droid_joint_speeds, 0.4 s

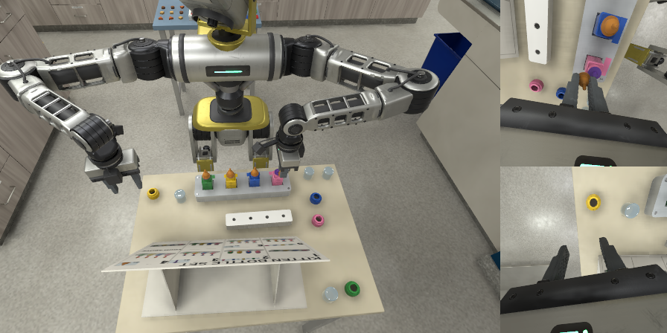R joints 97 74 -95 127 -87 91 -139, 337 -287 986, 0 0 -100, -20 98 0, 52. L joints 101 49 -106 138 -91 80 0, 287 151 957, 1 0 -100, -100 -2 -1, 16. Torso joints 429. Base. Camera 747 8 1614, -59 6 -81, 7 100 2

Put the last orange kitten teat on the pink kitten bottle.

[0.00, 0.00, 0.00, 0.00, 0.00, 0.00, 0.00, 0.52, 0.02, -0.05, 0.00, 0.12, 0.00, -0.01, 0.17, 0.92, 0.002, 0.000, 0.000, 0.000]
